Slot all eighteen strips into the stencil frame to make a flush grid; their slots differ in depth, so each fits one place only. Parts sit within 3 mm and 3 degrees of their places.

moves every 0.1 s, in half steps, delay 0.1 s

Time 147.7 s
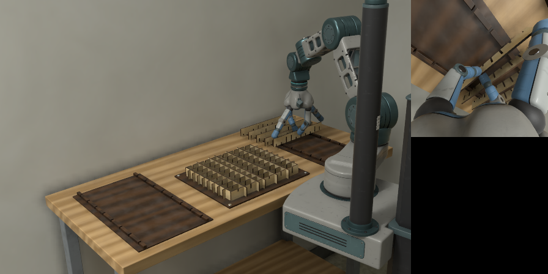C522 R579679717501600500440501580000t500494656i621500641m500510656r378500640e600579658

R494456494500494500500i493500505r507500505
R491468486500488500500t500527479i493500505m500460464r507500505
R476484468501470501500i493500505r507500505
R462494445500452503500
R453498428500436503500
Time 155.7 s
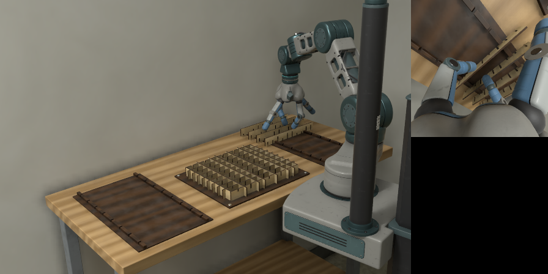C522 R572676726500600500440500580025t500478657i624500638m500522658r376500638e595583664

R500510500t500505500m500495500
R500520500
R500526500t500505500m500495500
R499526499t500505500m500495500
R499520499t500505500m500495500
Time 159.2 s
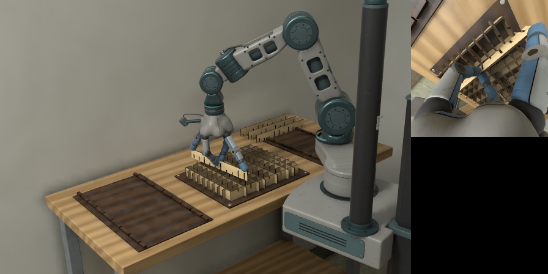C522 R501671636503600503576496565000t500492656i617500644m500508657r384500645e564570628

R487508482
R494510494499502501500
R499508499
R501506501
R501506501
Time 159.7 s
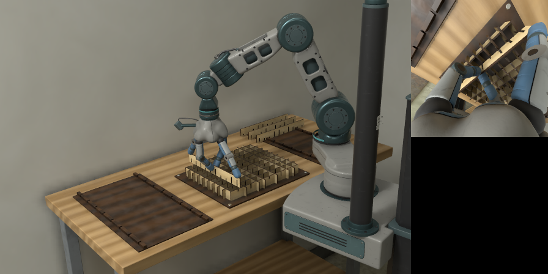C522 R499673632503600502580496560000t500492656i617500644m500508657r384500645e559571627

hold
hold
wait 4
R500502500
R499506501501500499500
R499508501
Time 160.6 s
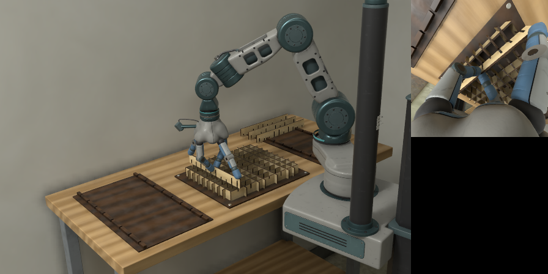C522 R499674632503600502580496560000t500492656i617500644m500508657r384500645e559572627

R499510499500502497500t500526481i493500505m500458460
R500510500
R500510500500500500500
R500510500
R500512500
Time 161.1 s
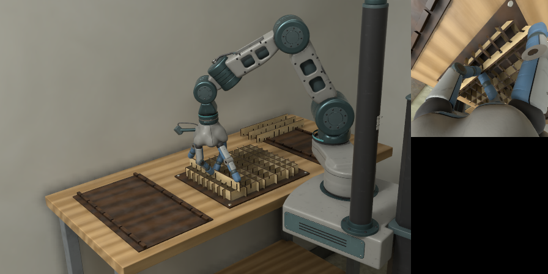C522 R499676632504600503580495560000t500492656i617500644m500508657r384500645e557572627

R500512500
R500512500
R500510500
R500510500
R500512500
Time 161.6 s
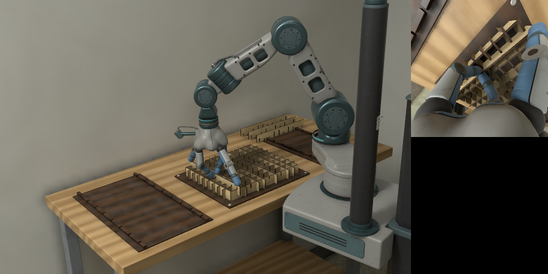C522 R499679632504600503580495560000t500492656i617500644m500508657r384500645e555573627

R500512500
R500510500
R500508500
R500506500
hold
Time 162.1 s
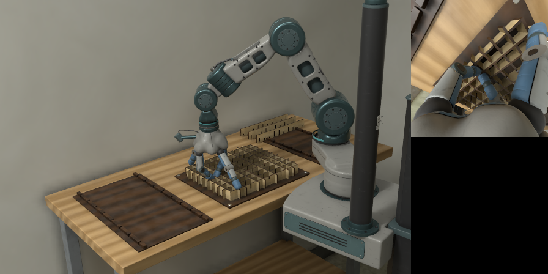C522 R499682632504600503580495560000t500492656i617500644m500508657r384500645e554574627

hold
R500500500
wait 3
Rt500522485i495500504m500462467r505500504
Rt500510494i498500502m500482488r502500502
Rt500499500i499500500m500501500r501500500
R499502499t500497500i500500499m500503500
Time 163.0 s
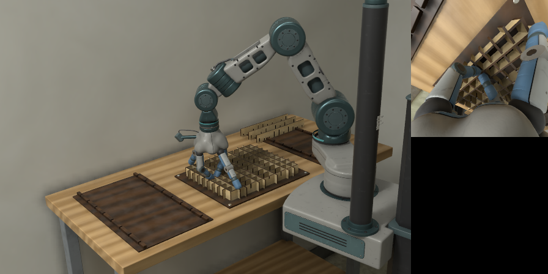C522 R499682633504600502580495560000t500492656i618500643m500509657r383500644e554574627

Rt500495500i499500500m500504500r502500502
Rt500486501i502500498m500513500r498500498
Rt500483502i504500498m500515500r496500496
Rt500481503i503500499m500517501r495500495
Rt500480505i504500497m500518503r495500495
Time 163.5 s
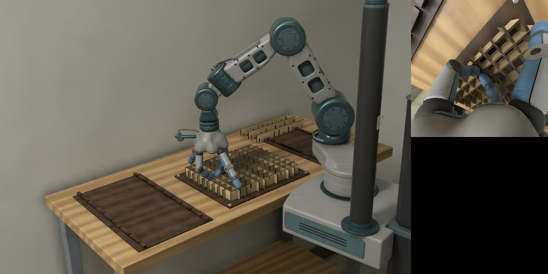C522 R499682633504600502580495560006t500487652i621500641m500512653r381500642e554574627

Rt500479506m500519505
Rt500478508m500520507
Rt500477509m500522509
Rt500476509i501500499m500523509
Rt500475509m500525510r499500500
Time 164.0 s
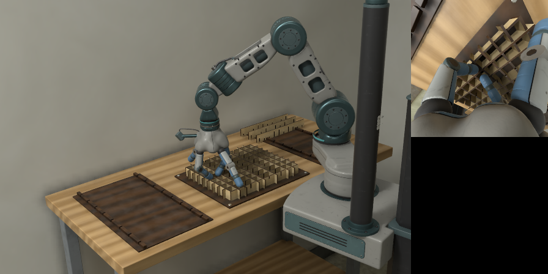C522 R499681633504600503580495560012t500484653i623500639m500514651r377500638e554574627

Rt500474510m500527511
Rt500473509m500529511
Rt500471509m500530511
Rt500470509m500532511
Rt500469509m500534511
R494510494t500468509m500536511
R494508494t500467509m500538511
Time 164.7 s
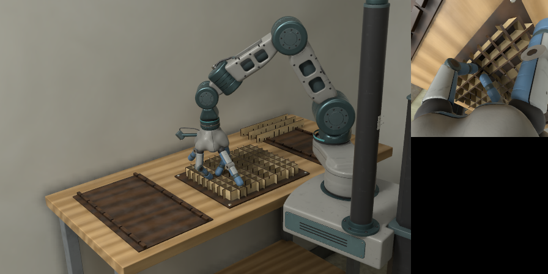C522 R499681633504600503580495560012t500482655i624500638m500514653r376500638e555574627

R494502494t500466509m500540511
R494494494t500466507m500541510
R494484497500498500500t500467507m500540509
R501476504500496500500t500469505m500529505
R509470523499486501500t500476504m500485497
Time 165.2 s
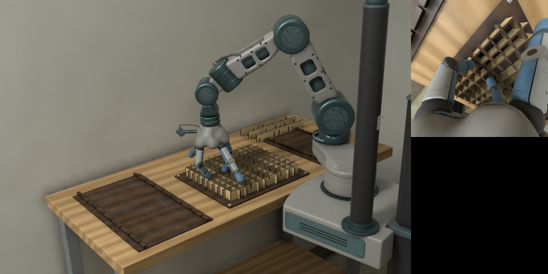C522 R500677633505600503580494560055t500471660i624500638m500546664r376500638e557572627

R534474554500476500500t500514497m500472494
R555484586499464501500t500527495m500474494
R568494607499454501500t500525494
R577498619500450500500t500513496
R578500623500448500500t500506498
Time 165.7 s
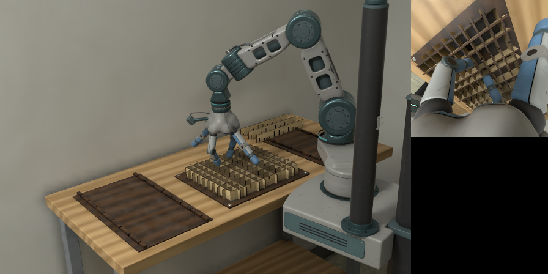C522 R510672650502600503561496579033t500472659i624500638m500525659r376500638e568570632

R577500621499448501500m500499499
R575500620499446501500t500501500
R575500620500446500500
R577500621499448499500e531520548
R577500621499448499500
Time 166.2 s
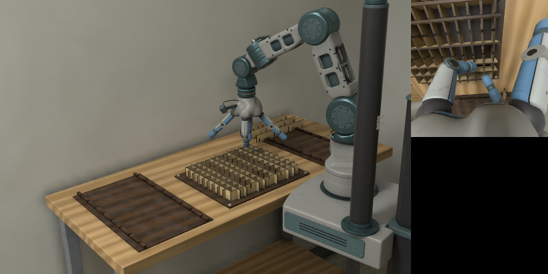C522 R531672682500600502516498599025t500478658i624500638m500522657r376500638e580571642

R578502620500446500500
R575502620500446500500
R574500621501448499500
R574500616501450499500
R567502606500454500500
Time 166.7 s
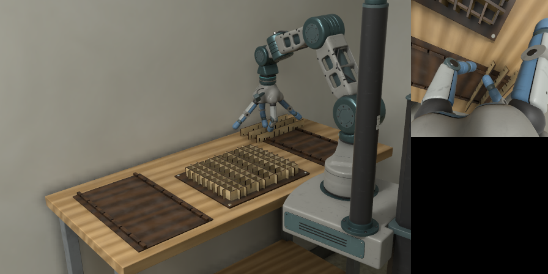C522 R552672715500600500467500594025t500478658i624500638m500522657r376500638e586578658

R551506585500464500500
R536512561501474499500
R517514534501484499500
R506514514
R501512504503498500500
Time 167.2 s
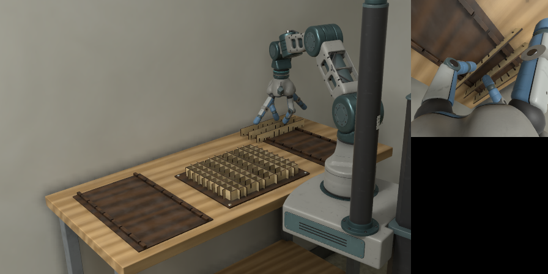C522 R565674734500600499440501580025t500478658i624500638m500522657r376500638e589588671

R500508500
hold
R497502500
hold
hold
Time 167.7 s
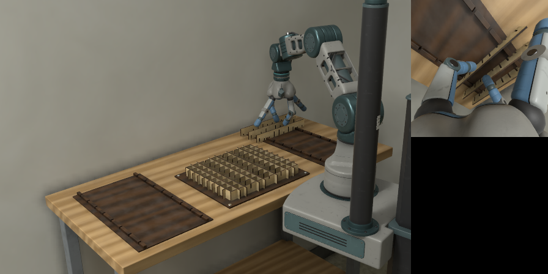C522 R565676735500600500440500580025t500478658i624500638m500522657r376500638e588588671

R500510500t500504500m500497500e504510501
R499520499t500505500m500495500
R499526499t500505500
R499526499t500505500m500495500
R500520500t500505500m500495500
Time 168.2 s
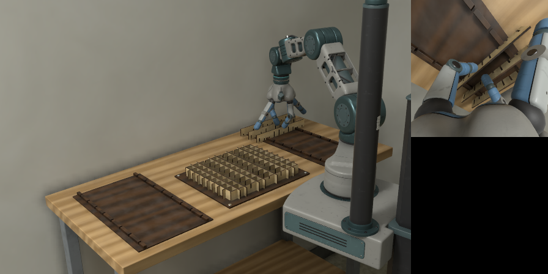C522 R565679735500600500440500580017t500483658i624500638m500518657r376500638e589590672

R501512501t500505500m500495500
Rt500506500m500495500
R500502500t500506500m500495500
Rt500506500m500495500
R500498500t500502499m500498499
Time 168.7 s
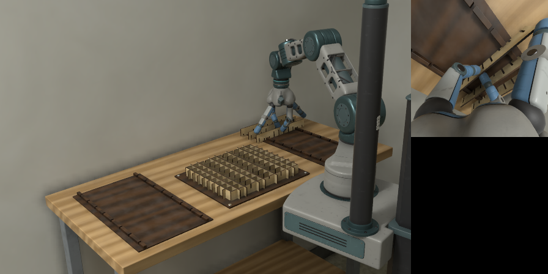C522 R565683735500600500440500580002t500491658i624500638m500512658r376500638e588591672

R500488500t500512492i498500501m500481488r502500502
R499476501t500523483i495500504m500466473r505500504
R499460499t500529477i493500506m500458462r507500506
R500452497i493500505r507500506
R497456492500496500500i493500505r507500505
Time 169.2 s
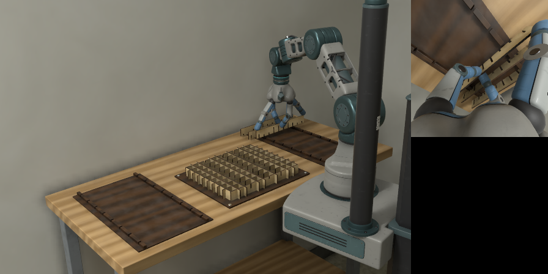C522 R565678735500600500440500580000t500494656i620500642m500510657r380500642e589589671

R491468480500488500500t500527479i493500505r507500505
R480482449500470500500i493500505r507500505
R467494417500450500500
R457498390500436500500
R452500376501428501500
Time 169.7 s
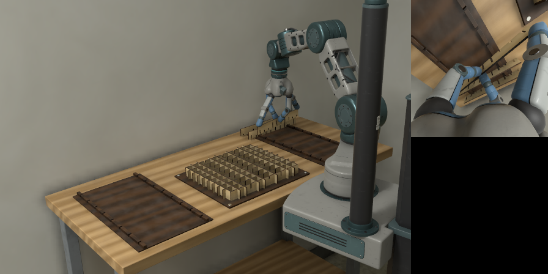C522 R561671725500600500424499565000t500494656i618500643m500510657r382500643e589582662

R450500371500424503500
R450498369499422501500e510474434
R449498370499422501500e511480438
R449500370497424503500
R449500373496426501500
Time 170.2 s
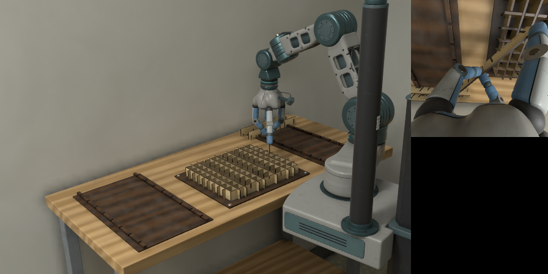C522 R547670691498600501400498500000t500494656i617500643m500509657r382500643e592572643

R452500381496430501500
R460500401499442501500
R470502425499456501500
R480504455497472500500
R490508479497486500500
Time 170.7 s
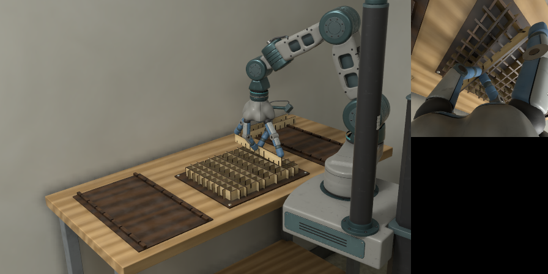C522 R536671662497600499417497445000t500494656i617500643m500509657r382500643e592569632

R497508492
R500508497
R500508500
hold
R500504500
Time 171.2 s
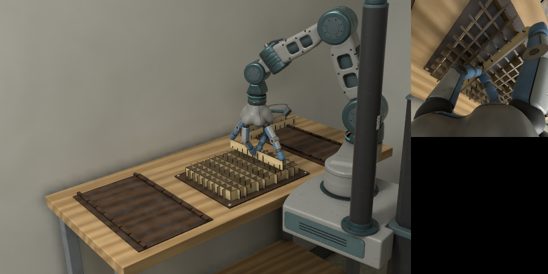C522 R534673659497600498420496439000t500494656i617500643m500509657r382500643e590569632

R500502500
Ri493500505m500458462r507500505
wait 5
R501502501
R503506503499500501500
R503508503
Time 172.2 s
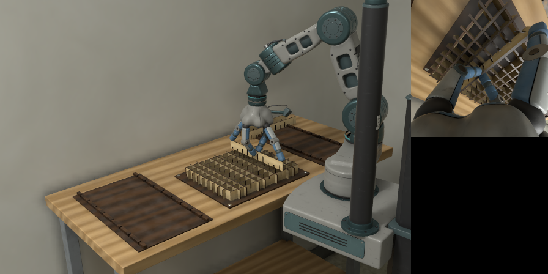C522 R534673659497600498420496440000t500494656i617500643m500509657r382500643e590569633

R501510501
R500510500
R500510500
R500510500
R500512500
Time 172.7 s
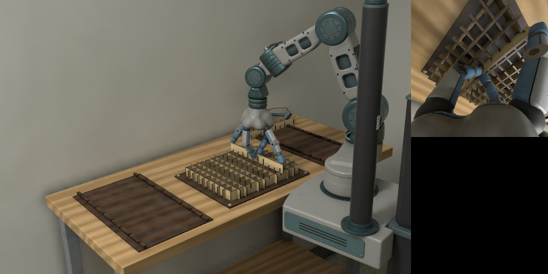C522 R535676659496600497420495440000t500494656i617500643m500509657r382500643e589570633

R500512500
R500512500
R500510500
R500510500
R500512500t500526480m500458461r507500505
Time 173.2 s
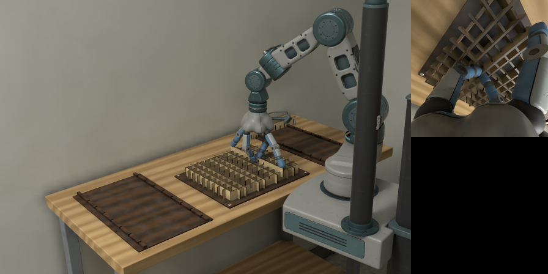C522 R535679659496600497420495440000t500494656i617500643m500509657r382500643e588570634

R500512500
R500510500
R500508500
R500506500
hold
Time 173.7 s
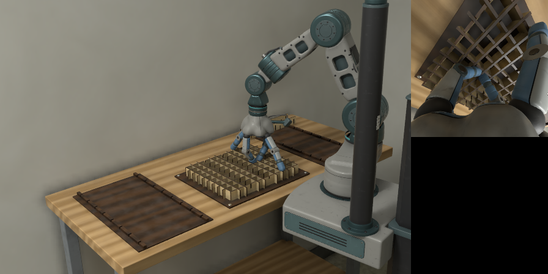C522 R535682659496600497420495440000t500494656i617500643m500509657r383500644e586571635

hold
Rt500518488i495500503m500469477r505500503
R500502500t500504498i499500501m500492496r501500501
R500498500t500498500i500500501m500502500r500500501
R500496500t500496500i500500501m500504500
R501488501t500492500i500500499m500507500r500500499
R501478501t500485501i503500497m500513500r497500497
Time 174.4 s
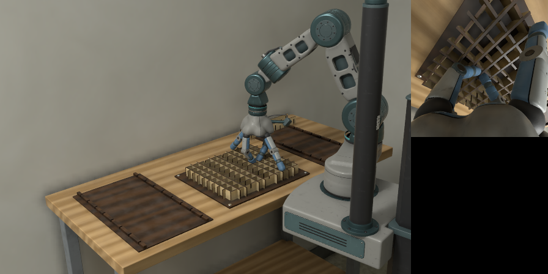C522 R535681659496600497420495440002t500491656i618500643m500512657r382500644e586571635

R503468503500502500500t500484500i505500496m500510500r495500496
R503462511500506500500t500487500i505500496m500505500
R510466538500520500500t500497500r497500497
R517474568500536500500t500503501r498500498
R527488597500552497500i501500499
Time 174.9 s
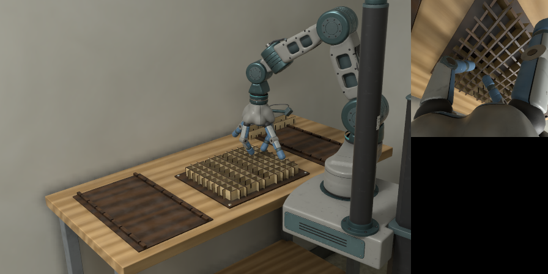C522 R536673665496600498414495448029t500474657i623500639m500522657r377500639e590569634

R531496619500562497500r499500499
R534500630500568497500e493526555
R536500634503570497500e490532561
R537500633503572497500
R534502633501570499500
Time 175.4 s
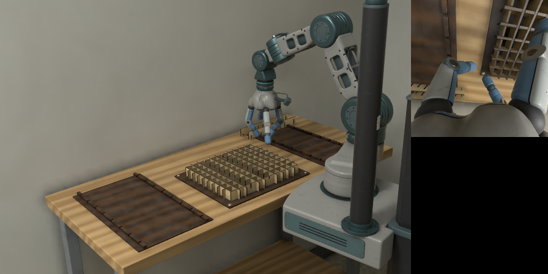C522 R546672698498600500400498506026t500478657i624500638m500522657r376500639e589574647

R534502633500570497500
R534500633500570497500
R531500624503566497500
R529504613503560497500
R523508588501546499500
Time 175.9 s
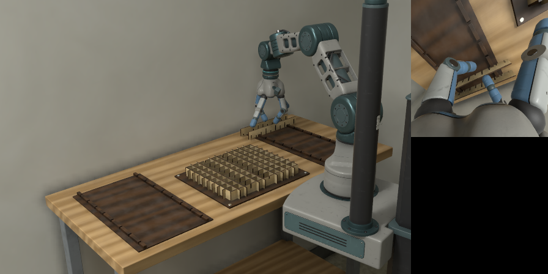C522 R555672732500600499424500565026t500478657i624500638m500522657r376500639e584586667

R514512562501532499500
R506512534503518500500
R500512514
R499512504503502500500
R499508501
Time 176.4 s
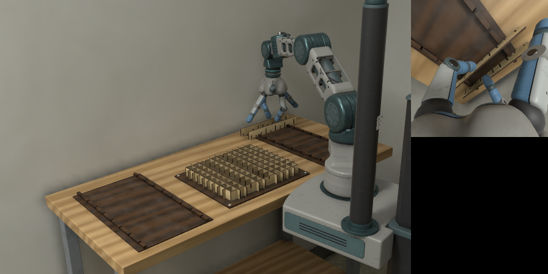C522 R559675744500600500440500580026t500478657i624500638m500522657r376500639e582595678

R499504499
hold
hold
hold
R499510499t500505500m500496500
R500520497
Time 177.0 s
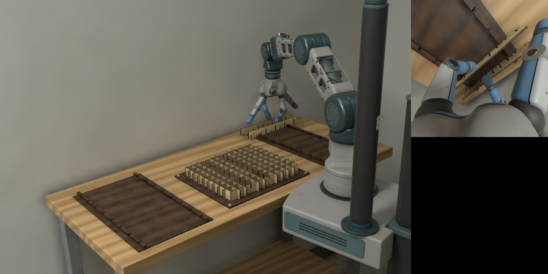C522 R558676744500600500440500580026t500478657i624500638m500522657r376500639e581595677

R501526499t500505500m500496500e504512504
R500526500t500505500m500496500e506516506
R500520500t500505500m500496500e501510504
R500512500t500505500m500496500
R500506500t500505500m500496500
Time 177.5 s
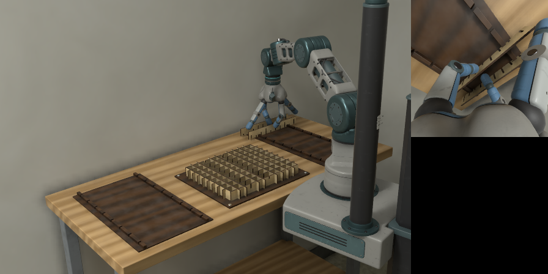C522 R558682744500600500440500580012t500486658i624500638m500516657r376500639e582598678

Rt500505500m500496500
Rt500505500m500496500
R500498500t500504500m500496500
R500488500t500505497m500493496
R500474500t500517489i497500503m500475484r502500502
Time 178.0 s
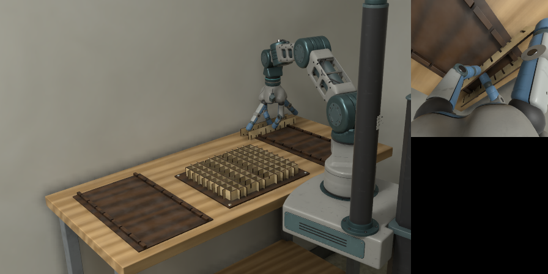C522 R558683744500600500440500580001t500492658i624500638m500512658r376500639e582598678

R500460500t500526480i494500505m500462468r506500505
R500452497t500528477i493500506m500459463r507500506
R496456490499496499500t500528478i493500505r507500506
R489466477500490500500i493500505r507500505
R473484448500478500500t500527479i493500505r507500505
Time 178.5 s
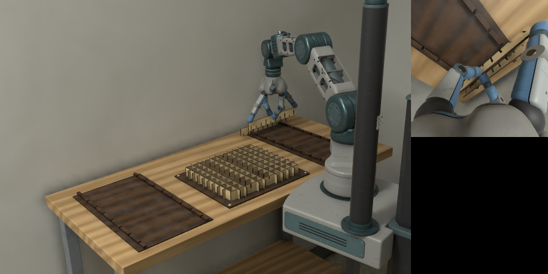C522 R558673743500600500439500579000t500494656i619500643m500510656r381500642e582594676

R463494418500464500500i493500505r507500505
R450498391500454500500
R443498376499448501500e507454428
R440498370499444501500
R440500370500442503500
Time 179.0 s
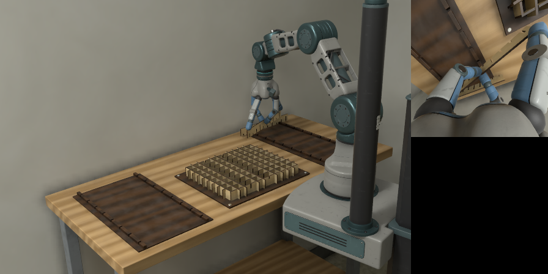C522 R547671720500600501416499554000t500494656i618500643m500510656r382500643e583582661

R439500369499444501500
R439500369499444501500
R440500370497444503500
R440500370497444503500
R437498370497444500500
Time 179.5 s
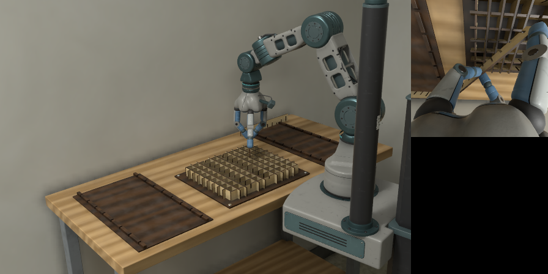C522 R531671685497600501400497503000t500494656i617500643m500510656r382500643e582573643

R439498371497444500500
R442500374499446501500e482500465
R446500381499450501500
R456500403499458501500
R463502427497468500500
